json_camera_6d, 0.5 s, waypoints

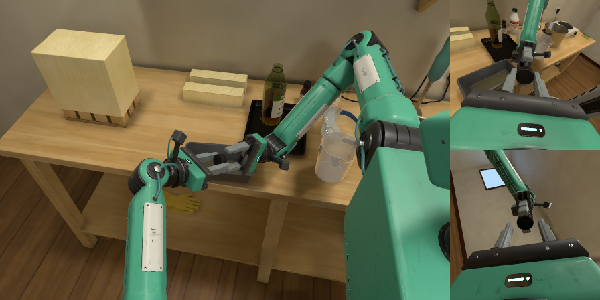R 3 26 854, -72 15 -68, 31 -80 -51, 55. L -16 30 835, 72 -15 68, 62 57 -53, 36. Camera 893, -1 -67 -74
{"right": {"position": [0.003, 0.026, 0.854], "rotation": [0.624, 0.574, -0.529, 0.310, -0.804, -0.507], "gripper": 0.055}, "left": {"position": [-0.016, 0.030, 0.835], "rotation": [0.313, -0.804, -0.505, 0.625, 0.575, -0.528], "gripper": 0.036}}

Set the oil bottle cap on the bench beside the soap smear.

{"right": {"position": [-0.007, 0.029, 0.844], "rotation": [0.624, 0.575, -0.530, 0.309, -0.804, -0.508], "gripper": 0.051}, "left": {"position": [-0.016, 0.030, 0.835], "rotation": [0.313, -0.804, -0.505, 0.625, 0.575, -0.528], "gripper": 0.027}}
